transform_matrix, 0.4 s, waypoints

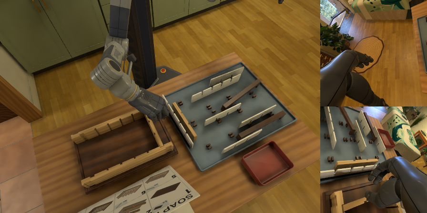R 369 -495 122, 3 3 -100, 96 29 4, 21, tips 15 29 124, 23 65 125, 6 65 125, -10 40 66, -22 39 59. L 493 113 266, 0 0 -100, -100 0 0, 96, tips 15 12 123, 21 -106 124, 4 -106 125, -13 -107 122, -28 -104 102. Base. Camera 603 -761 759, -32 40 -86, 83 55 -5
right matrix: -0.292 0.956 0.033 0.369 0.956 0.292 0.030 -0.495 0.019 0.040 -0.999 0.122; gripper: 0.021; thumb: 0.015 0.029 0.124; index: 0.023 0.065 0.125; middle: 0.006 0.065 0.125; ring: -0.010 0.040 0.066; little: -0.022 0.039 0.059
left matrix: 0.000 -1.000 -0.002 0.493 -1.000 0.000 0.002 0.113 -0.002 0.002 -1.000 0.266; gripper: 0.096; thumb: 0.015 0.012 0.123; index: 0.021 -0.106 0.124; middle: 0.004 -0.106 0.125; ring: -0.013 -0.107 0.122; little: -0.028 -0.104 0.102
base: 0.000 0.000 0.000

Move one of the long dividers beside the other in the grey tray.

right matrix: 0.149 0.987 0.050 0.365 0.989 -0.150 0.005 -0.475 0.012 0.049 -0.999 0.124; gripper: 0.022; thumb: 0.015 0.029 0.125; little: -0.021 0.039 0.059
left matrix: 0.000 -1.000 -0.001 0.493 -1.000 0.000 0.001 0.112 -0.001 0.001 -1.000 0.266
